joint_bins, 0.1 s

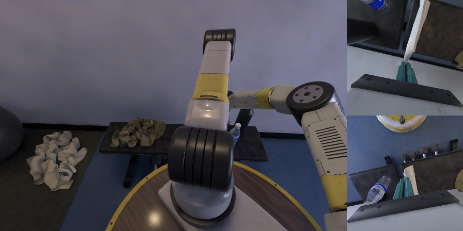R joints -28 89 38 67 114 -51 -140, 498 345 650, 4 4 -100, -71 71 0, 3. L joints 32 67 0 74 -26 23 36, 653 499 652, 16 15 -98, -71 71 -1, 5. Camera -81 63 1404, 47 52 -71, 74 -67 0

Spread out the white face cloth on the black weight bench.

129 125 130 128 131 122 125 0 127 123 128 131 129 130 128 0
